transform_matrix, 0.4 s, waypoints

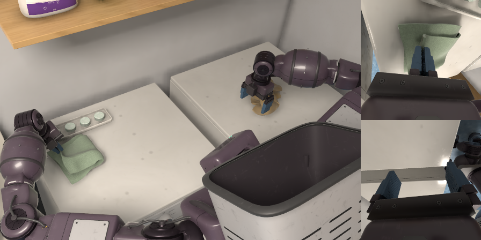R 569 -388 150, 0 0 -100, -99 -12 0, 94. L 801 300 62, 3 -38 -92, 7 -92 38, 4. Camera -180 498 1123, 58 -42 -70, -55 -83 5
right matrix: 0.119 -0.993 0.003 0.569 -0.993 -0.119 -0.003 -0.388 0.003 -0.003 -1.000 0.150; gripper: 0.094
left matrix: 0.997 0.075 0.031 0.801 0.081 -0.922 -0.379 0.300 0.000 0.380 -0.925 0.062; gripper: 0.004

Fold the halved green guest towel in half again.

right matrix: 0.119 -0.993 0.003 0.568 -0.993 -0.119 -0.003 -0.388 0.003 -0.003 -1.000 0.150
left matrix: 0.997 0.071 0.035 0.800 0.079 -0.911 -0.405 0.304 0.003 0.406 -0.914 0.051; gripper: 0.005
